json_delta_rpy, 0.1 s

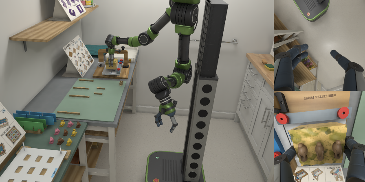R 617 -523 111, 0 1 -100, -5 100 1, 100, tips 0 -58 145, 12 59 147, -12 59 147. L 140 489 166, 0 -6 -100, -78 62 -4, 59, tips 0 39 145, 12 -37 147, -12 -38 146. Base. Camera 202 1615 949, 8 -89 -46, -99 -10 3

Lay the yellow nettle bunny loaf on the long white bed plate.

{"right": {"position": {"x": 0.1, "y": -0.1, "z": -3.6}, "grip": 0.68}}
